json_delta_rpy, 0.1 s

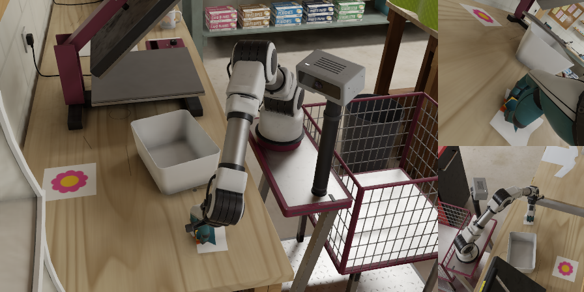R 637 346 13, 0 -1 -100, 17 -99 1, 15, tips 16 37 122, 21 65 124, 4 68 124, -13 66 122. Camera 786 1201 925, -18 -80 -58, -98 21 1

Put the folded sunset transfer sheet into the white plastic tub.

{"arm": {"position": {"x": -0.4, "y": -0.1, "z": 1.8}, "grip": 0.12, "index": {"index_x": 0.0, "index_y": -1.0, "index_z": 0.3}}}
